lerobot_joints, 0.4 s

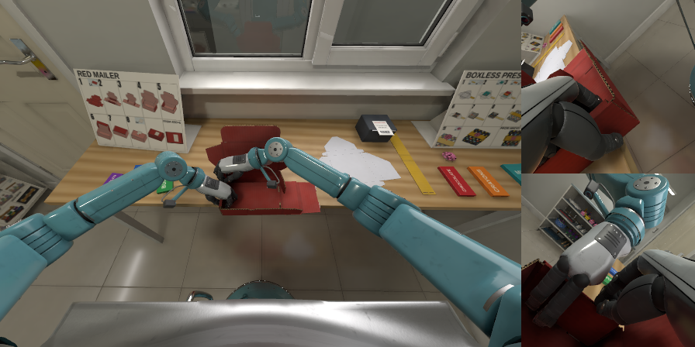R joints 55 9 -61 73 87 -48 -55, 481 120 817, 2 39 -92, 1 92 39, 0, tips 14 46 123, 21 53 126, 4 54 124. L joints 46 42 -57 101 78 -63 -48, 421 128 762, 1 1 -100, -1 100 1, 7, tips 15 -38 123, 21 -59 125, 4 -62 124. Torso joints 264. Base. Head 0 54. Camera 156 -1 1309, 58 0 -81, 0 -100 0
{"right_j1.pos": 55.3, "right_j2.pos": 8.6, "right_j3.pos": -61.2, "right_j4.pos": 73.2, "right_j5.pos": 87.3, "right_j6.pos": -47.8, "right_j7.pos": -54.6, "right_grip.pos": 0, "right_thumb_x.pos": 14.0, "right_thumb_y.pos": 46.1, "right_thumb_z.pos": 123.1, "right_index_x.pos": 21.1, "right_index_y.pos": 53.4, "right_index_z.pos": 125.9, "right_middle_x.pos": 3.9, "right_middle_y.pos": 53.6, "right_middle_z.pos": 124.4, "left_j1.pos": 45.7, "left_j2.pos": 41.7, "left_j3.pos": -57.2, "left_j4.pos": 101.3, "left_j5.pos": 77.9, "left_j6.pos": -62.9, "left_j7.pos": -47.9, "left_grip.pos": 8, "left_thumb_x.pos": 15.2, "left_thumb_y.pos": -37.9, "left_thumb_z.pos": 123.2, "left_index_x.pos": 21.4, "left_index_y.pos": -58.7, "left_index_z.pos": 125.3, "left_middle_x.pos": 4.1, "left_middle_y.pos": -61.9, "left_middle_z.pos": 124.3, "t1.pos": 264.1, "forward.pos": 0.0, "left.pos": 0.0, "turn_left.pos": 0.0, "pan.pos": -0.1, "tilt.pos": 54.3}

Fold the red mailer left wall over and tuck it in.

{"right_j1.pos": 57.5, "right_j2.pos": 9.3, "right_j3.pos": -63.0, "right_j4.pos": 75.2, "right_j5.pos": 86.4, "right_j6.pos": -48.1, "right_j7.pos": -49.9, "right_grip.pos": 0, "right_thumb_x.pos": 15.5, "right_thumb_y.pos": 47.6, "right_thumb_z.pos": 122.8, "right_index_x.pos": 20.7, "right_index_y.pos": 47.1, "right_index_z.pos": 124.4, "right_middle_x.pos": 4.0, "right_middle_y.pos": 50.4, "right_middle_z.pos": 124.6, "left_j1.pos": 45.8, "left_j2.pos": 41.8, "left_j3.pos": -57.1, "left_j4.pos": 101.6, "left_j5.pos": 77.9, "left_j6.pos": -63.0, "left_j7.pos": -47.7, "left_grip.pos": 0, "left_thumb_x.pos": 15.1, "left_thumb_y.pos": -41.5, "left_thumb_z.pos": 122.2, "left_index_x.pos": 20.9, "left_index_y.pos": -54.7, "left_index_z.pos": 123.7, "left_middle_x.pos": 4.1, "left_middle_y.pos": -61.2, "left_middle_z.pos": 124.4, "t1.pos": 263.0, "forward.pos": 0.0, "left.pos": 0.1, "turn_left.pos": 0.0, "pan.pos": -0.1, "tilt.pos": 54.3}
